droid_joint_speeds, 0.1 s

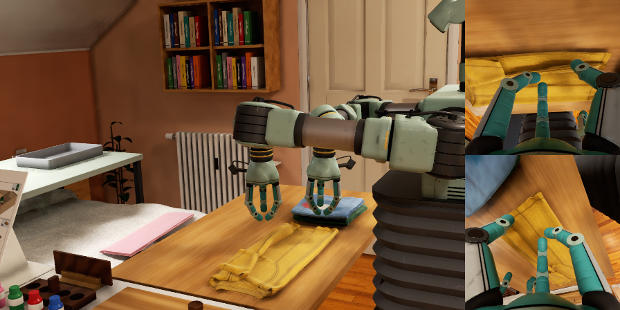R joints 85 30 -86 123 -135 115 119, 404 -95 89, 5 0 -100, -42 91 -3, 39, tips 0 -58 147, 10 6 147, -11 6 147. L joints 97 12 -103 85 -110 94 -21, 526 14 93, 0 -1 -100, 45 -89 1, 39, tips 0 58 147, 11 -6 147, -10 -6 146. Torso joints 317. Base. Camera -105 1273 558, 48 -85 -21, -87 -49 -5

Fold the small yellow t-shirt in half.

[-0.16, -0.02, 0.11, 0.04, -0.15, 0.09, 0.59, 0.73, 0.000, 0.000, 0.000, 0.000, 0.000, 0.000, 0.000, 0.000, 0.000, -0.03, -0.33, -0.05, -0.35, 0.10, -0.02, -0.63, 0.73, 0.000, 0.000, 0.000, 0.000, 0.000, 0.000, 0.000, 0.000, 0.000, 0.000, 0.000, 0.000, 0.00]
